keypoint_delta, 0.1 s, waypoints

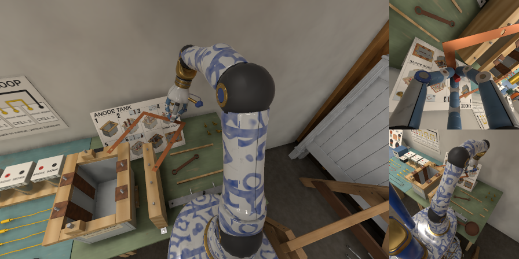R -91 466 489, -30 93 -19, -82 -36 -45, 5, tips 0 -8 144, 9 6 147, -10 7 147. Base. Camera 773, 0 74 67, 100 0 0

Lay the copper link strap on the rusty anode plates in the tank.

R395503480522508501499492465t499517490i466484470m534479470 B500500500
